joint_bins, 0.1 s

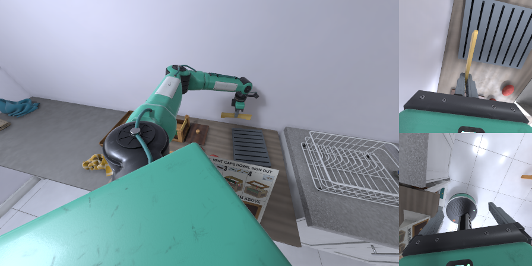R joints 76 73 -78 130 86 -91 76, 429 -331 292, 0 0 -100, -34 -94 0, 110. L joints 81 57 -96 71 90 -75 -25, 657 511 176, 0 0 -100, -63 -78 0, 5. Torso joints 823. Base. Head 58 48. Camera 97 67 752, 35 57 -75, 85 -53 0

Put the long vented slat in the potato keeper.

128 128 128 128 128 128 128 255 127 137 129 134 127 129 124 0 128 128 128 128 128 128
